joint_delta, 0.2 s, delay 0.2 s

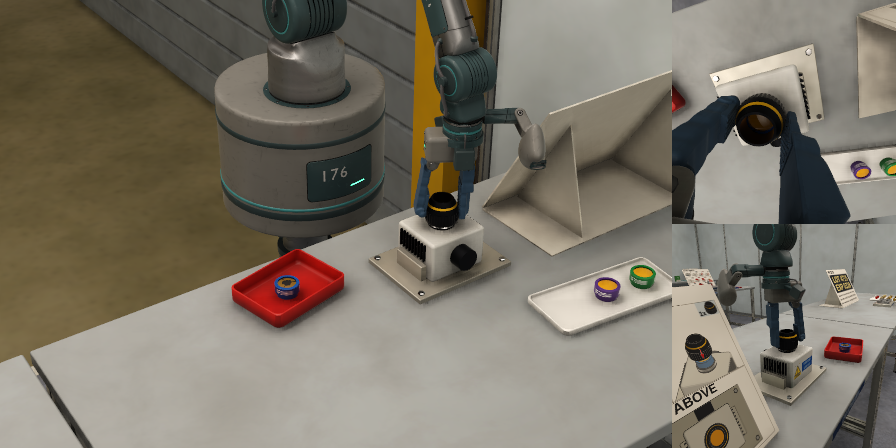R joints -4 30 119 0 31 32, 495 35 113, 0 0 -100, 47 88 0, 54. Torso joints 255. Base. Camera 1738 -910 1082, -73 42 -54, 50 86 -1

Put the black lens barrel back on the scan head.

R506510487500504663490 B500500500
